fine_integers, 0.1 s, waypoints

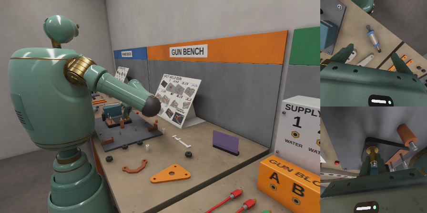R 341 -112 913, -8 47 -88, -99 -17 0, 18. L 324 299 1044, 0 0 -100, 0 100 0, 110. Base. Camera -290 -979 1287, 71 64 -30, 66 -75 -6
34115,-11236,91273,-21209,17870,5293,1789,32414,29859,104393,0,-31407,-1,11000,0,0,0

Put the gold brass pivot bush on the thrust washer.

34085,-11307,90735,-21251,17929,5267,3,32436,29860,104392,0,-31410,-2,11000,6,-7,0
